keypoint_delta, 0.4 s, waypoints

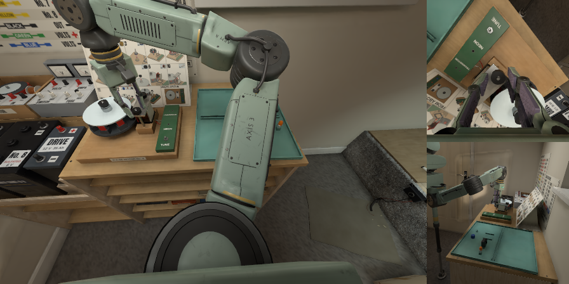R -256 312 394, 0 100 -1, -68 0 -74, 39. Base. Head -3 52. Camera 466, 0 78 62, 100 0 0

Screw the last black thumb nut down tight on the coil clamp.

R499478539489500508510500493 B500500500 E501499
